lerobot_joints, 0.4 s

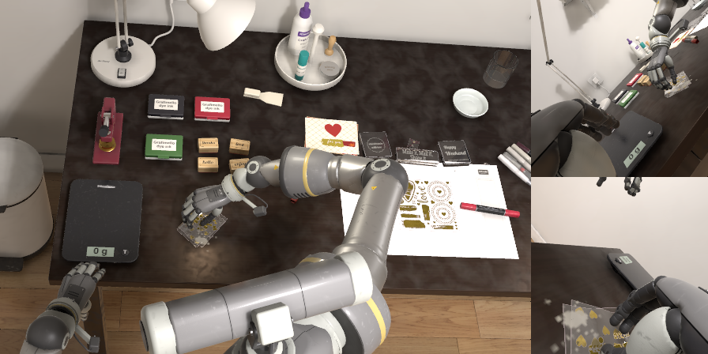R joints 86 71 -94 92 -34 32 92, 595 -282 775, 12 26 -96, 45 85 28, 20, tips 13 26 103, 18 58 105, 3 59 105, -11 57 102, -23 59 92. L joints 69 51 -60 120 65 -38 -2, 579 41 884, 18 -33 -93, -44 82 -37, 81, tips 13 10 103, 18 -89 104, 3 -89 105, -11 -90 102, -24 -88 86. Torso joints 169. Camera -20 426 2360, 31 -48 -82, -72 -68 12
{"right_j1.pos": 85.9, "right_j2.pos": 70.8, "right_j3.pos": -93.9, "right_j4.pos": 92.2, "right_j5.pos": -33.7, "right_j6.pos": 32.3, "right_j7.pos": 91.8, "right_grip.pos": 25, "right_thumb_x.pos": 12.7, "right_thumb_y.pos": 25.8, "right_thumb_z.pos": 103.2, "right_index_x.pos": 17.6, "right_index_y.pos": 58.1, "right_index_z.pos": 105.4, "right_middle_x.pos": 3.5, "right_middle_y.pos": 58.7, "right_middle_z.pos": 105.3, "right_ring_x.pos": -10.6, "right_ring_y.pos": 57.3, "right_ring_z.pos": 102.1, "right_little_x.pos": -23.2, "right_little_y.pos": 59.0, "right_little_z.pos": 92.0, "left_j1.pos": 69.1, "left_j2.pos": 51.1, "left_j3.pos": -60.4, "left_j4.pos": 120.5, "left_j5.pos": 65.1, "left_j6.pos": -37.7, "left_j7.pos": -2.3, "left_grip.pos": 100, "left_thumb_x.pos": 12.6, "left_thumb_y.pos": 10.3, "left_thumb_z.pos": 103.3, "left_index_x.pos": 17.7, "left_index_y.pos": -89.0, "left_index_z.pos": 104.3, "left_middle_x.pos": 3.4, "left_middle_y.pos": -89.5, "left_middle_z.pos": 105.3, "left_ring_x.pos": -10.5, "left_ring_y.pos": -90.1, "left_ring_z.pos": 102.1, "left_little_x.pos": -23.6, "left_little_y.pos": -87.9, "left_little_z.pos": 85.7, "t1.pos": 168.5}

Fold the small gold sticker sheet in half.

{"right_j1.pos": 101.9, "right_j2.pos": 66.6, "right_j3.pos": -109.1, "right_j4.pos": 94.7, "right_j5.pos": -59.7, "right_j6.pos": 33.2, "right_j7.pos": 122.4, "right_grip.pos": 38, "right_thumb_x.pos": 12.5, "right_thumb_y.pos": 15.8, "right_thumb_z.pos": 105.3, "right_index_x.pos": 17.7, "right_index_y.pos": 57.5, "right_index_z.pos": 105.4, "right_middle_x.pos": 3.4, "right_middle_y.pos": 58.0, "right_middle_z.pos": 105.3, "right_ring_x.pos": -10.6, "right_ring_y.pos": 58.6, "right_ring_z.pos": 102.1, "right_little_x.pos": -23.1, "right_little_y.pos": 60.2, "right_little_z.pos": 92.0, "left_j1.pos": 69.2, "left_j2.pos": 51.0, "left_j3.pos": -60.3, "left_j4.pos": 120.5, "left_j5.pos": 65.0, "left_j6.pos": -37.8, "left_j7.pos": -2.2, "left_grip.pos": 100, "left_thumb_x.pos": 12.6, "left_thumb_y.pos": 10.3, "left_thumb_z.pos": 103.3, "left_index_x.pos": 17.7, "left_index_y.pos": -89.0, "left_index_z.pos": 104.3, "left_middle_x.pos": 3.4, "left_middle_y.pos": -89.5, "left_middle_z.pos": 105.3, "left_ring_x.pos": -10.6, "left_ring_y.pos": -90.1, "left_ring_z.pos": 102.1, "left_little_x.pos": -23.6, "left_little_y.pos": -87.9, "left_little_z.pos": 85.7, "t1.pos": 168.0}
